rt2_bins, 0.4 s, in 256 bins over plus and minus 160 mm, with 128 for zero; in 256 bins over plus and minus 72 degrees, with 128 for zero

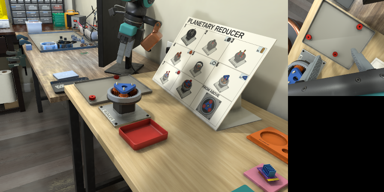R 545 418 140, -19 15 -97, 63 78 0, 74. Camera 255 -378 394, 39 81 -43, 91 -41 5

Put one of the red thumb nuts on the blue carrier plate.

0 130 159 122 131 132 102 83
